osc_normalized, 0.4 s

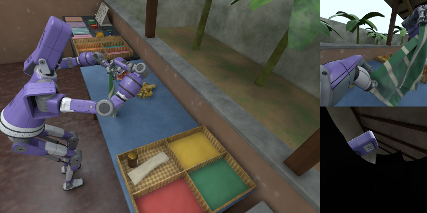R 452 -120 447, -39 58 -72, -40 60 70, 0, tips 15 43 122, 20 56 125, 4 56 124, -13 52 122. L 508 102 236, -13 -71 -70, -88 41 -25, 0, tips 14 -40 124, 21 -52 126, 4 -51 124, -12 -47 122. Base. Camera 222 -1084 1025, 41 63 -66, 89 -45 11

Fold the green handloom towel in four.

[0.029, -0.063, -0.027, 0.000, 0.000, 0.000, 1.00, 0.000, 0.000, 0.000, 0.000, 0.000, 0.000, 0.000, 0.000, 0.000, 0.000, 0.000, 0.000, -0.033, 0.132, 0.193, 0.094, -0.172, 0.160, 1.00, 0.000, 0.000, 0.000, 0.000, 0.000, 0.000, 0.000, 0.000, 0.000, 0.000, 0.000, 0.000, 0.000, 0.000, 0.000]
